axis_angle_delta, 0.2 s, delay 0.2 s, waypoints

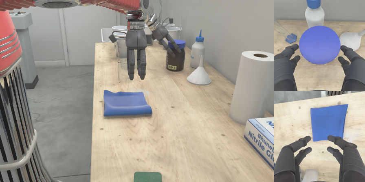R 557 -159 1043, -1 -16 -99, 3 99 -16, 45, tips 19 -30 147, 18 30 147, -18 30 147, -18 -31 147. L 807 241 1011, 64 0 -77, 0 -100 0, 114, tips 18 65 146, 18 -65 147, -18 -65 147, -18 65 146. Camera 443 -933 1353, 14 89 -44, 99 -15 1

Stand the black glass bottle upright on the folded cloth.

right position: 4.0 -9.2 1.3; rotation: 0.99 -0.13 0.03 0.4; thumb: 0.0 0.0 0.0; index: 0.0 0.1 0.0; middle: 0.0 0.0 0.0; ring: 0.0 -0.1 0.0
left position: 1.9 0.0 -2.3; rotation: 0.07 -0.99 0.13 0.3; gripper: 11.5; thumb: 0.0 0.1 0.1; index: 0.0 0.0 0.0; middle: 0.0 0.0 0.0; ring: 0.0 0.0 0.0
